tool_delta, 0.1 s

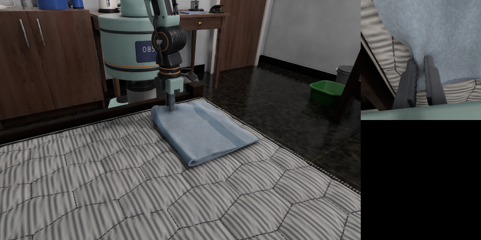R -28 342 650, 1 100 1, 52 0 -86, 10. Camera 914, 1 50 87, 100 -2 0

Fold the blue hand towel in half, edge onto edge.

R500498508500500500495
